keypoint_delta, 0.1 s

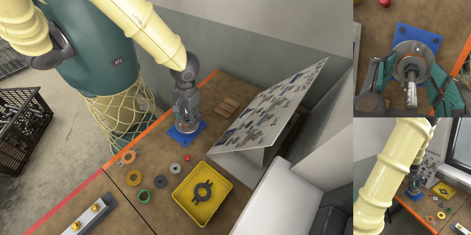R 3 506 394, 0 100 0, -73 0 68, 64. Base. Camera 588, -6 79 61, 100 7 0

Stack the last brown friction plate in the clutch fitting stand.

R500500500497500503503500497 B500500500
